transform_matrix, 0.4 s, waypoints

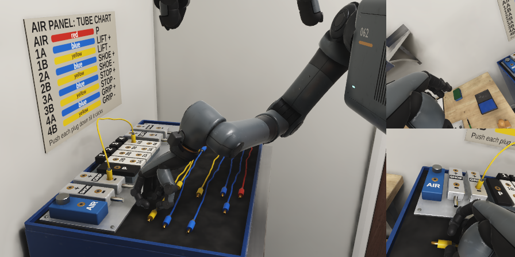R 554 -8 16, 5 41 -91, 83 -52 -19, 7, tips 18 30 107, 25 62 109, 6 44 75, -13 40 67. L 421 332 441, 0 0 -100, -100 0 0, 96, tips 17 13 122, 29 -106 123, 6 -107 125, -18 -107 121. Base. Camera 460 652 453, 1 -94 -35, -100 -1 0
right matrix: 0.554 0.831 0.047 0.554 0.747 -0.521 0.412 -0.008 0.367 -0.194 -0.910 0.016; gripper: 0.007; thumb: 0.018 0.030 0.107; index: 0.025 0.062 0.109; middle: 0.006 0.044 0.075; ring: -0.013 0.040 0.067
left matrix: 0.000 -1.000 0.002 0.421 -1.000 0.000 -0.002 0.332 0.002 -0.002 -1.000 0.441; gripper: 0.096; thumb: 0.017 0.013 0.122; index: 0.029 -0.106 0.123; middle: 0.006 -0.107 0.125; ring: -0.018 -0.107 0.121
base: 0.000 0.000 0.000

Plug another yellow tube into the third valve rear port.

right matrix: 0.542 0.839 0.057 0.555 0.754 -0.515 0.409 -0.005 0.372 -0.178 -0.911 0.001; thumb: 0.017 0.030 0.108; index: 0.025 0.063 0.109; middle: 0.006 0.044 0.074
left matrix: 0.000 -1.000 0.003 0.421 -1.000 0.000 -0.002 0.331 0.002 -0.003 -1.000 0.441
